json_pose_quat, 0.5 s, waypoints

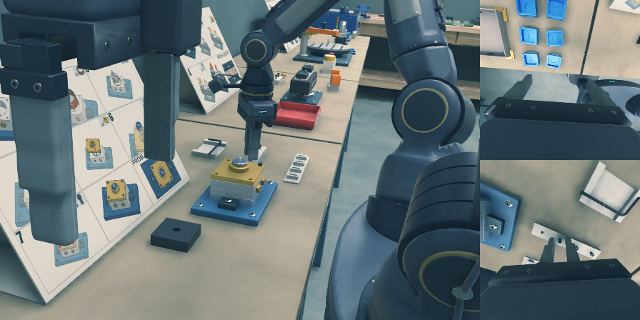R 393 -348 32, 0 0 -100, 51 -86 0, 20. L 303 385 284, 0 0 -100, 0 -100 0, 110. Base. Camera 167 624 402, 23 -90 -36, -96 -27 7
{"right": {"position": [0.393, -0.348, 0.032], "rotation": [0.001, -0.965, -0.262, -0.001], "gripper": 0.020}, "left": {"position": [0.303, 0.385, 0.284], "rotation": [0.000, -1.000, 0.000, 0.001], "gripper": 0.110}, "base": [0.000, 0.000, 0.000]}

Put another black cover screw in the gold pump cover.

{"right": {"position": [0.393, -0.348, 0.029], "rotation": [0.001, -0.965, -0.262, -0.002], "gripper": 0.000}, "left": {"position": [0.303, 0.385, 0.283], "rotation": [0.001, -1.000, 0.000, 0.000]}, "base": [0.001, 0.000, 0.000]}
